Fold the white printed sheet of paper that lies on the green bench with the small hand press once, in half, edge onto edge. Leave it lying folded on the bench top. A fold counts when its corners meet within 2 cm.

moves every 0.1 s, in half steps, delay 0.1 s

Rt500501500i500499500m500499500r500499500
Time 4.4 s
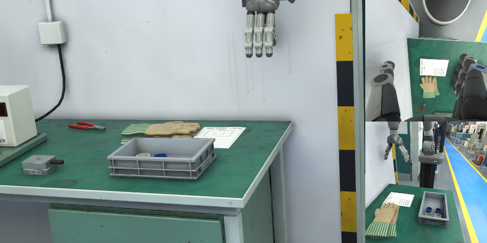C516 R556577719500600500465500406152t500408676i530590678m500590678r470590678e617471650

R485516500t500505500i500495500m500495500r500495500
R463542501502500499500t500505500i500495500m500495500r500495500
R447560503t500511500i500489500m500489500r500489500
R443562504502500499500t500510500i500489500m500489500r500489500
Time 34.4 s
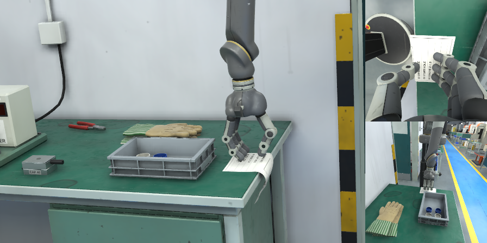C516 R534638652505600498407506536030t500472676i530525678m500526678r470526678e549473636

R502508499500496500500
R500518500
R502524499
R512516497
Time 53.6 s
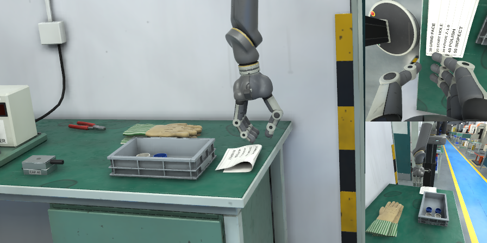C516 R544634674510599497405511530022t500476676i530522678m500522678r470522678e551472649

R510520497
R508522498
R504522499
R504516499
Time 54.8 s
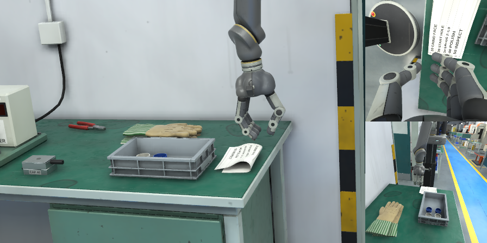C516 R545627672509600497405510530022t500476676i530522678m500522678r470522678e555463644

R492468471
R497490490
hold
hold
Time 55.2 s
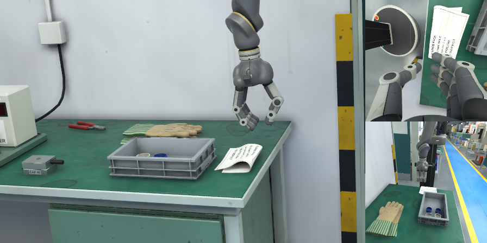C516 R543621667510599497405510530022t500476676i530522678m500522678r470522678e556460639

R500500500
R499500498500498500500t500496500i500504500m500504500r500504501
R494504495500484500500t500487500i500512500m500512500r500512501
R490506493499470502500t500479500i500520500m500520500r500520500
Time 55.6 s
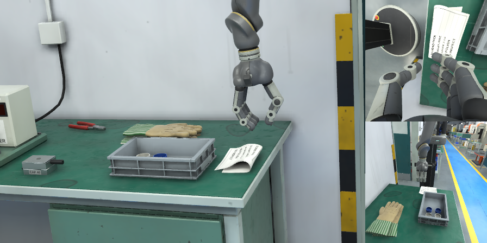C516 R543621667510599497405510528025t500475676i530524678m500523678r470524678e556460638

R488506489499466502500t500474500i500525500m500523500r500523500
R488506489499466502500t500472500i500526500m500526500r500526500
R488508489499464502500t500478500i500521500m500521500r500521500
R488508489499464504500
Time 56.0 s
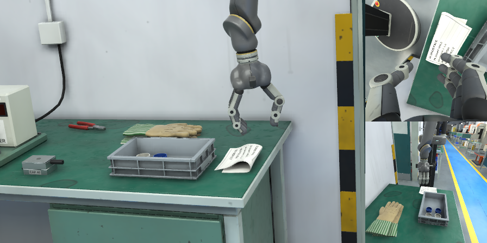C516 R540622665509600498400509502080t500447677i530552679m500551679r470551679e555460640

R488508489499466504500i500506499
R488506489499466502500
R488506487499464502500
R488508489499464502500
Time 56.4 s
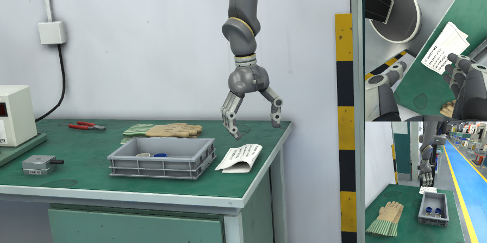C516 R538624662507600500404506474099t500438676i530560678m500560678r470560678e555461642

R488508489499466502500
R488506489499466502500
R488506489499466502500
R490508488499466502500
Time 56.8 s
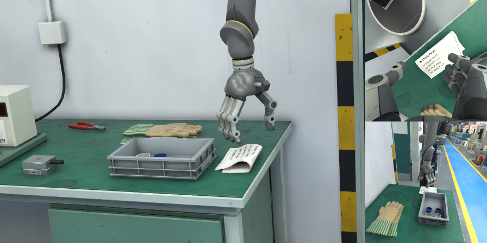C516 R535625660505600500412504452099t500437676i530561678m500560678r470560678e555462643

R488508489499466504500
R488506489497464505500
R488506489499464502500
R488508489499466502500
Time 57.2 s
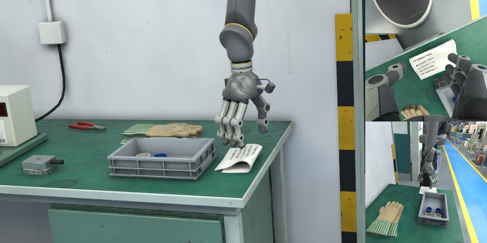C516 R532627657502600500431501427099t500437676i530561678m500560678r470560678e555463645

R488508489499466502500
R488506489499466502500
R488506489499466502500
R491508490499468502500
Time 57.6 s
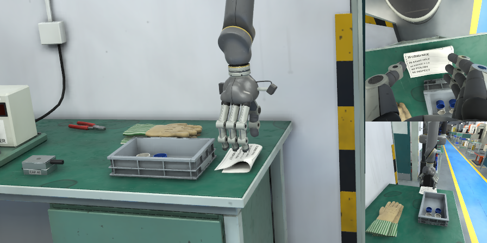C516 R530629654500600499454500411099t500437676i530561678m500560678r470560678e554465647

R494504493499480502500
R498500499
hold
hold
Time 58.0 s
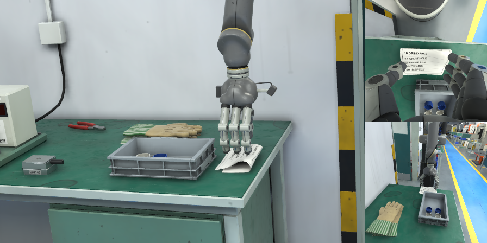C516 R528630653499600499465499406099t500437676i530561678m500560678r470560678e554465648

R500520500
R502538499
R513536496
R522524491
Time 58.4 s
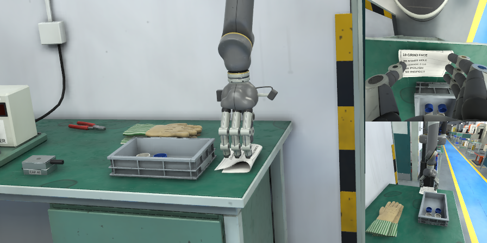C516 R529635653500600499465499406099t500437676i530561678m500560678r470560678e552470649

R528522490
R522526491
R514522492
R511518495
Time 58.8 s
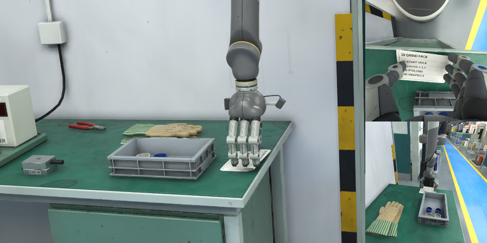C516 R534640651499600499465498406099t500437676i530561678m500560678r470560678e551473649

R506510498
hold
R500490500
R500476500m500501500
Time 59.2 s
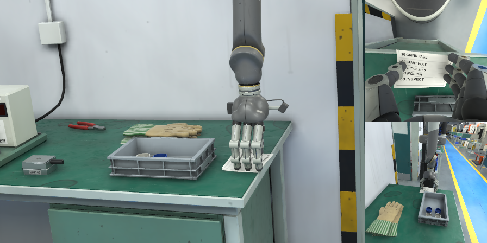C516 R535641651499600499465499407099t500437676i530561678m500560678r470560678e551474649

R498466501
R497460503
R495452504
R496444501
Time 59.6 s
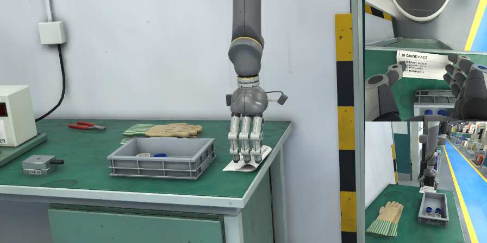C516 R534633651499600499465499406100t500437676i530561678m500561678r470560678e554466648

R494438502e527448484
R494440502e526450482
R496464501
hold
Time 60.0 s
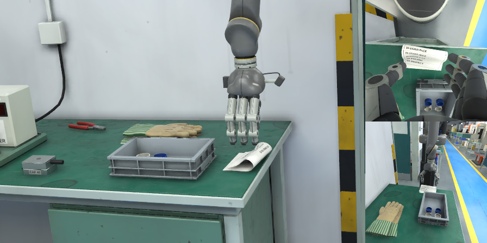C516 R533620651499600499465498406100t500437676i530561678m500561678r470560678e559456646

R500500500
hold
R502502499t500504500i500495501m500496500r500496500
R514520498492500502500t500505500
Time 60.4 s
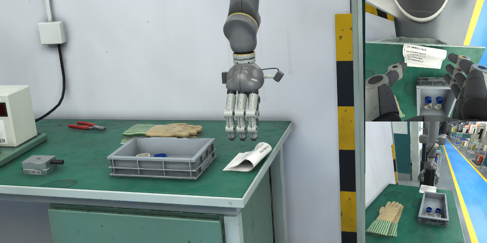C516 R533620651499600499465499406100t500437676i530561678m500561678r470560678e559456645

R526534495485500504500i500495500m500495500r500496500
R526536495481500508500t500502500i500499500m500499500r500499500
R515530494480500510500i500499500m500498500r500499500
R507524494487500506500i500499500r500499500
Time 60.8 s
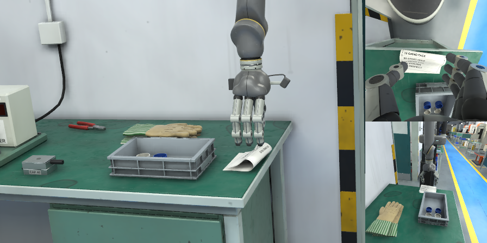C516 R537627650496599488465487407092t500441676i530556678m500557678r470556678e562463666

R501522498t500505500i500496500m500496500r500496500
R494522500498500501500t500501500i500499500m500499500r500499500
R489520505t500505500i500498500m500497500r500497500
R488518508t500499500i500502500m500501500r500501500
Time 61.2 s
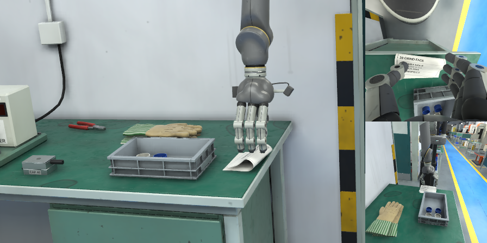C516 R537632649494599484465483408088t500443676i530554678m500554678r470554678e561468670

R487516506
R487518504m500502500
R487522504
R485524506
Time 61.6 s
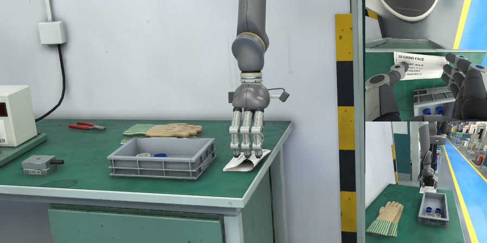C516 R534636650494598484465483408089t500443676i530555678m500555678r470555678e559472670

R487520506
R496498501
R504478499
R510468497
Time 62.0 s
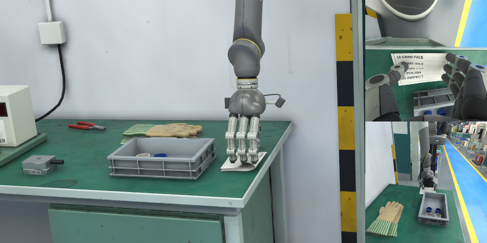C516 R532638651494599484465483408089t500443676i530555678m500555678r470555678e559473670

R515464496
R513462496
R513458494502500499500
R516450491511500495500
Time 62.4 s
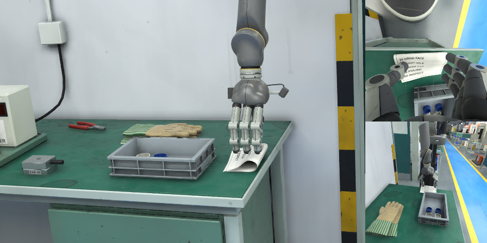C516 R535629651494599484465483408089t500443676i530555678m500555678r470555678e563464668

R519446488519500492500
R511464488515500494500
hold
hold
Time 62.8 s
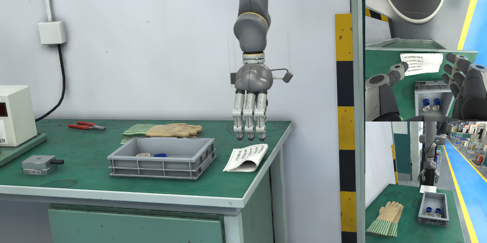C516 R538621648497600494465493407089t500443676i530555678m500555678r470555678e562455653

hold
R500522500506500498500t500495500i500504500m500505500r500505500
R499544502510500497500i500505500r500506500
R499552502509500495500
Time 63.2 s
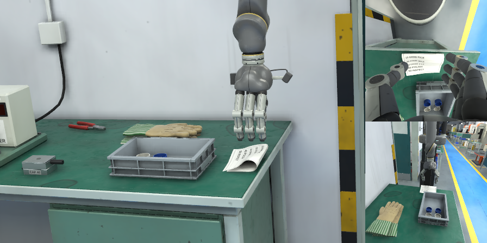C516 R538624649499600496465496407093t500441676i530557678m500558678r470557678e558459649

R499546502506500498500
R502538501
R501530502502500499500
R488522503
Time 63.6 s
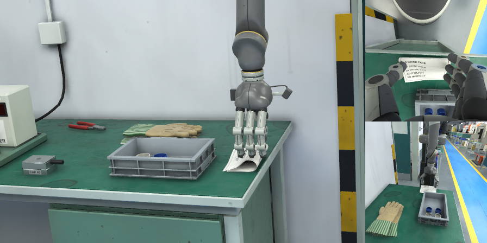C516 R538634650500600500465500406098t500438676i530560678m500560678r470560678e553468646

R479514506
R476510509
R476512511
R474520512
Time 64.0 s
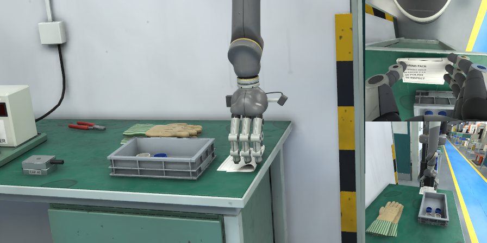C516 R534637651500600500465500406099t500438676i530560678m500560678r470560678e551471646

R472526510
R483518505
R496504501
R508496498
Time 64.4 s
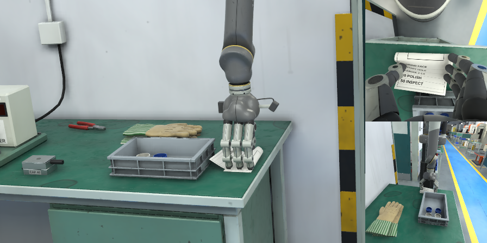C516 R529641653501600500465500406099t500438676i530561678m500560678r470561678e550475647

R515484494
R522474491
R528470490
R528472490
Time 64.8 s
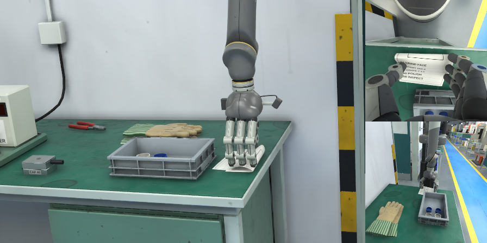C516 R532638652500600500465500406099t500438676i530561678m500560678r470561678e551472647

R524476491
R522476491
R515472494
R496452501
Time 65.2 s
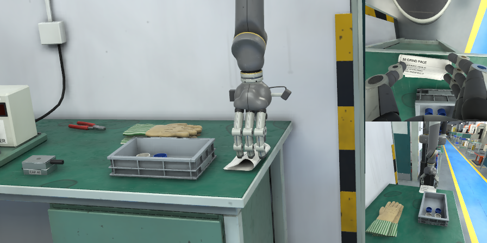C516 R538631650500600500465500406099t500438676i530561678m500560678r470561678e555463645

R481440508
R485458506
hold
hold
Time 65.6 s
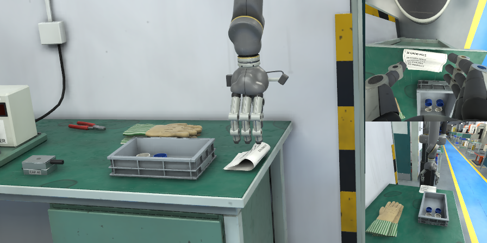C516 R536621650500600500465500406099t500438676i530561678m500560678r470561678e559456644

R498502501
R500496500t500497500i500503500m500504500r500503500
R508476498t500487500i500512500m500512500r500512500
R513454496t500481500i500516500m500517500r500517500
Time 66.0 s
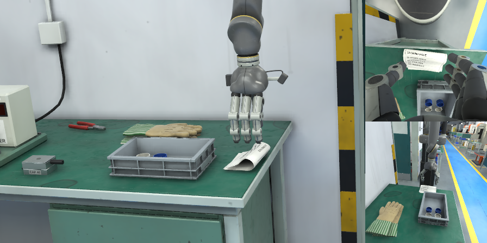C516 R536621650500600500465500406102t500436676i530562678m500562678r470562678e560454644

R515444494t500474500i500524500m500524500r500524500
R517444493t500480500i500514501m500514501r500514501
R515446494t500486499i500507501m500508501r500508501
R515446494t500495499i500505499m500505499r500505499
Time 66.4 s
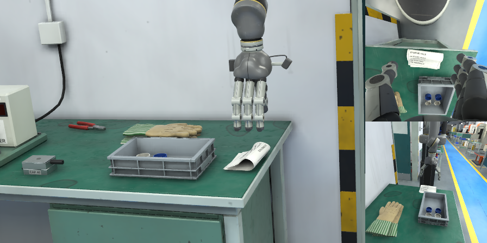C516 R540609649500600500465500406152t500410677i530586679m500586679r470586679e568443642

R517444495i500505499m500505499
R515448496
R508468498
hold
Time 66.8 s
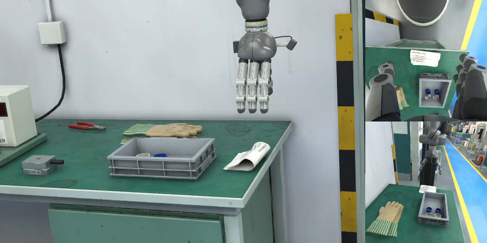C516 R543597648500600500465500406152t500408676i530590678m500591678r470590678e577435639

hold
hold
R502500499
hold
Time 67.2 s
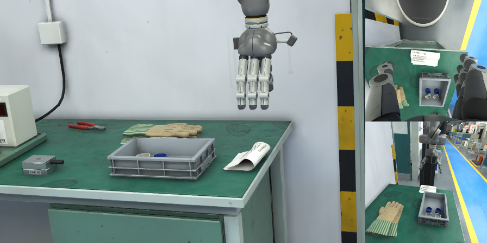C516 R543597648500600500465500406152t500407676i530591678m500591678r470590678e577435639

R502500499
hold
hold
hold
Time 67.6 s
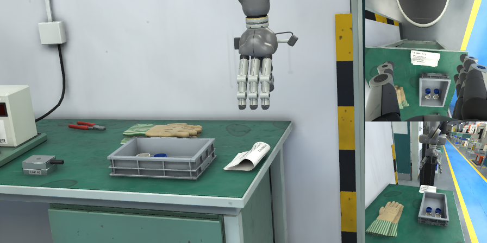C516 R543597648500600500465500406152t500407676i530591678m500591678r470590678e577435639

hold
hold
hold
hold
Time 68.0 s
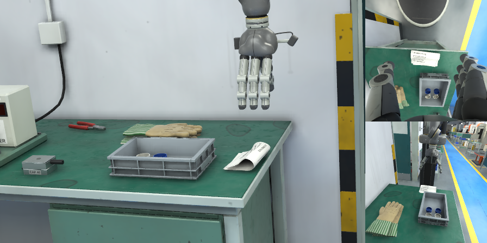C516 R543597648500600500465500406152t500407676i530591678m500591678r470590678e577435639

hold
hold
hold
hold
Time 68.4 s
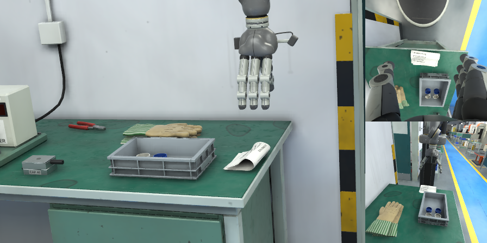C516 R543597648500600500465500406152t500407676i530591678m500591678r470590678e577435639

done
